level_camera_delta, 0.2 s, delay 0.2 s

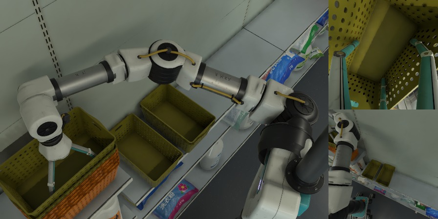R -265 984 450, 1 100 0, 74 -1 -67, 175, tips 0 -89 202, 84 48 200, -84 49 199. Base. Camera 1443, 2 82 57, 100 -2 0

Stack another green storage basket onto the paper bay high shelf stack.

R500513499500500500500t500472489i507516495m489521491
